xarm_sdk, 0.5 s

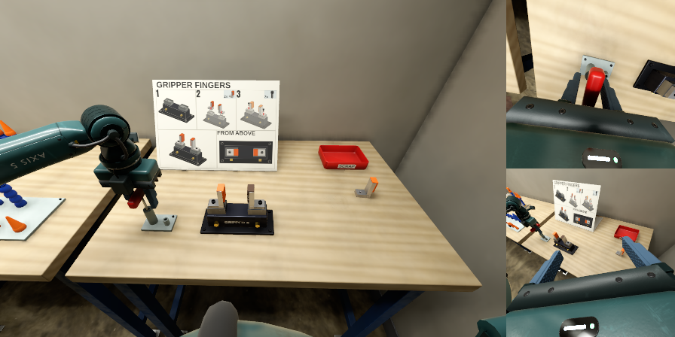R 263 -337 382, 82 36 -45, 45 -89 10, 110. L 484 207 86, 3 2 -100, -15 -99 -2, 36. Base. Head -8 39. Camera 114 -11 466, 77 -10 -63, -13 -99 0
right.set_servo_cartesian([263.2, -337.3, 381.7, 167.6, -62.8, 37.6])
right.set_gripper_position(850)
left.set_servo_cartesian([483.8, 206.8, 85.9, -178.8, -1.7, -8.9])
left.set_gripper_position(281)
base.move(0.0, 0.0, 0.0)
head.move(-7.5, 39.0)

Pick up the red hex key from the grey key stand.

left.set_servo_cartesian([484.6, 207.1, 76.8, -178.9, -1.8, -8.8])
base.move(-0.3, 0.0, 0.0)
head.move(-7.7, 38.9)
